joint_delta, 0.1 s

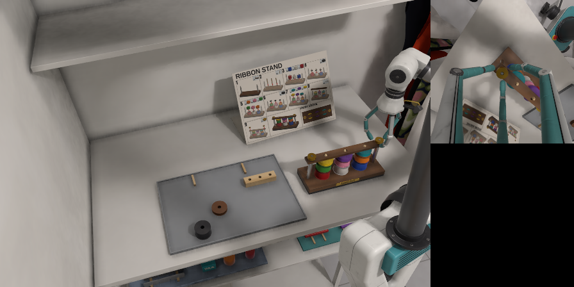R joints 63 85 -40 111 -87 106 117, 407 -412 147, 0 0 -100, 2 100 0, 40, tips 0 -26 199, 23 13 199, -22 14 199. Torso joints 262. Base. Camera -201 530 1133, 65 -31 -70, -49 -87 -7

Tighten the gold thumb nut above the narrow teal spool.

R506498522502509522502501t500500500i500500500m498500500 T493 B500500500
